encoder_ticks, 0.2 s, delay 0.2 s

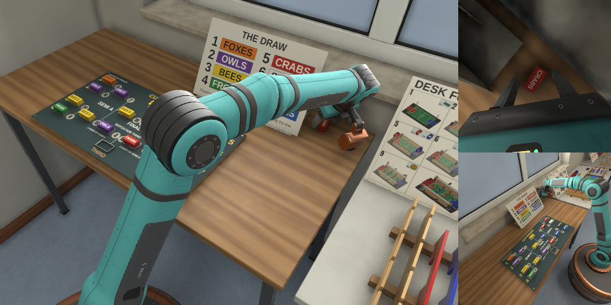R joints 5 25 82 26 66 99, 929 5 827, 17 38 -91, 92 -40 0, 67. Camera 108 -400 1556, 49 51 -71, 72 -69 0
2111,2336,2985,2341,2800,3172,67

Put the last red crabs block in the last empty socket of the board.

2110,2336,2985,2341,2800,3173,32
